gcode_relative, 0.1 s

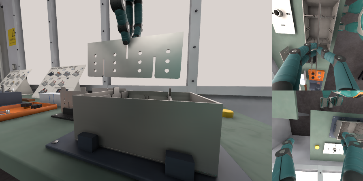R 318 -215 294, 0 0 -100, 0 100 0, 126, tips 0 -75 146, 12 74 147, -12 74 147. L 381 75 213, 6 5 -100, -99 13 -5, 0, tips 0 6 144, 12 -8 146, -12 -7 146. Base. Head 11 4. Camera 185 18 116, 98 19 -8, 19 -98 0

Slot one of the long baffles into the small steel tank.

T2 G91 G1 X-5.2 Y-6.6 Z-5.7
